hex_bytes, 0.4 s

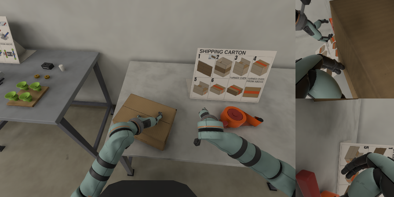R 294 520 304, 68 72 16, -22 0 97, 48, tips 13 10 105, 18 70 105, 4 72 105. L 6 506 318, -2 56 83, -100 4 -5, 81, tips 13 10 103, 18 -89 104, 3 -90 105. Base. Head 0 45. Camera 620, 0 77 64, 100 0 0

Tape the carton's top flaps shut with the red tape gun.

7F27F48138097F481B66180078380C80083B80180080F800800800800800800800000800800800800800800800800800800800800800800
